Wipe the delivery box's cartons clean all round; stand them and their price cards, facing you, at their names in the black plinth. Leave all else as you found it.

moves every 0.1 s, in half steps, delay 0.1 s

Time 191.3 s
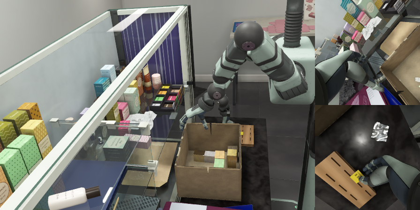C529 R583773644574564482437577514016t513525605i517554605m504554605r490554603e596669676 L520690535500600500597500477081t513510603i518411604m503411605r489410602e565585493

R502510500
R502510498
R504510498
R506508498
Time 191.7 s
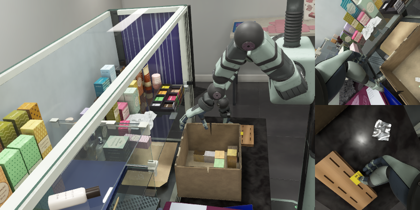C529 R584775644574564482437577514016t513525605i517554605m504554605r490554603e596671675 L520690535500600500597500477081t513510603i518411604m503411605r489410602e565585493

R508506497
R510502497
R502498500
R498500500
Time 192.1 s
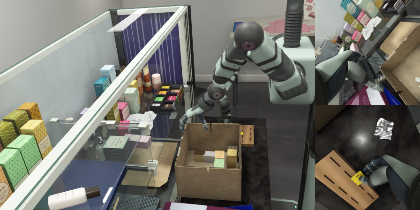C529 R584776644574564482437576514016t513525605i517554605m504553605r490554603e596671675 L520690535500600500597501477081t513510603i518411604m503411605r489410602e565585493

R498500500m500502500
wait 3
Rm499503501
R502500500500500502500
R502500498502500506500
